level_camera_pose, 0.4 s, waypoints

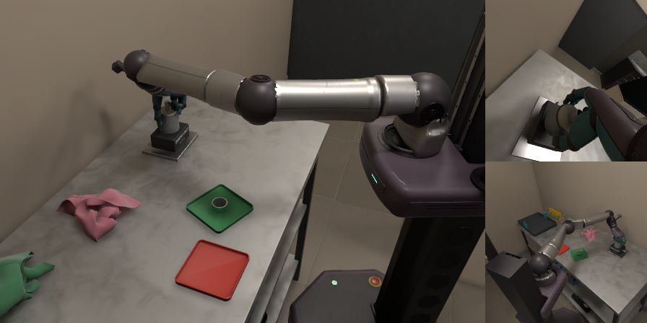R -209 661 1075, -2 100 0, 48 1 88, 66, tips 15 6 124, 24 87 125, 6 87 125, -10 40 66, -22 39 59. Base. Camera 766, 1 61 79, 100 -2 0
R448665519498600500548501588066t500500500i500500500m500500500r500500500l500500500 B500500500

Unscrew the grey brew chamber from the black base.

R448666519499600499572501569066i500501501r500500499
